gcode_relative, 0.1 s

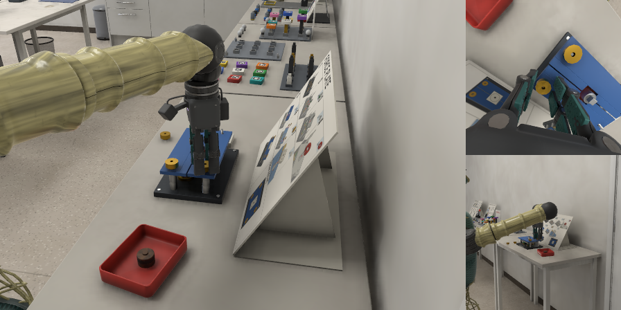R 770 -16 912, 1 0 -100, -20 98 0, 34. Base. Camera 822 -769 1358, 1 87 -50, 100 0 1

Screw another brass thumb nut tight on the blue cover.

G91 G1 X0.5 Y-0.1 Z0.1 A0.0 B-0.1 C0.2 S33.6
